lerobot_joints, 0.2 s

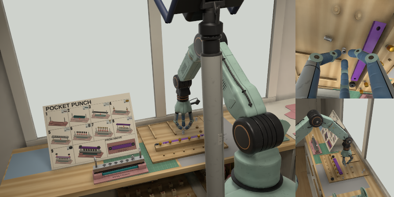R joints 7 42 91 1 43 -157, 548 -67 57, 0 0 -100, -87 50 0, 19, tips 0 -18 146, 15 9 147, -16 9 147. Torso joints 322. Base. Camera -601 646 787, 84 -38 -38, -44 -90 -7
{"j1.pos": 6.9, "j2.pos": 41.7, "j3.pos": 91.5, "j4.pos": 0.5, "j5.pos": 42.8, "j6.pos": -157.2, "grip.pos": 14, "thumb_x.pos": 0.0, "thumb_y.pos": -17.7, "thumb_z.pos": 146.4, "index_x.pos": 15.2, "index_y.pos": 8.9, "index_z.pos": 146.9, "middle_x.pos": -15.5, "middle_y.pos": 8.5, "middle_z.pos": 146.7, "t1.pos": 322.1, "forward.pos": 0.0, "left.pos": 0.0, "turn_left.pos": 0.0}

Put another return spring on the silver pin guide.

{"j1.pos": 6.8, "j2.pos": 42.3, "j3.pos": 91.4, "j4.pos": 0.5, "j5.pos": 42.4, "j6.pos": -157.1, "grip.pos": 14, "thumb_x.pos": 0.0, "thumb_y.pos": -17.5, "thumb_z.pos": 146.4, "index_x.pos": 14.4, "index_y.pos": 8.3, "index_z.pos": 146.9, "middle_x.pos": -15.6, "middle_y.pos": 8.7, "middle_z.pos": 146.7, "t1.pos": 322.1, "forward.pos": 0.2, "left.pos": -0.2, "turn_left.pos": 0.0}
